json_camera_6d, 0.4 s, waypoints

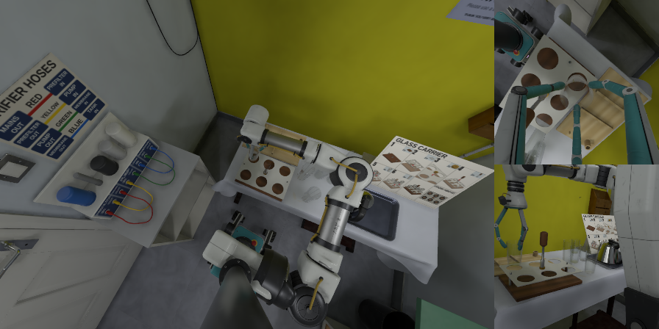R 36 -69 925, 0 36 93, 26 -90 35, 56, tips 0 -34 199, 30 17 199, -29 17 199. Base. Camera 993, 0 -36 -93
{"arm": {"position": [0.036, -0.069, 0.925], "rotation": [-0.965, -0.243, 0.095, 0.261, -0.901, 0.346], "gripper": 0.056, "thumb": [0.000, -0.034, 0.199], "index": [0.030, 0.017, 0.199], "middle": [-0.029, 0.017, 0.199]}, "base": [0.000, 0.000, 0.000]}

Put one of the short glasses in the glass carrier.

{"arm": {"position": [0.038, -0.066, 0.934], "rotation": [-0.965, -0.243, 0.095, 0.261, -0.901, 0.346], "gripper": 0.041, "thumb": [0.000, -0.020, 0.196], "index": [0.013, 0.006, 0.194], "middle": [-0.014, 0.006, 0.195]}, "base": [0.000, 0.000, 0.000]}
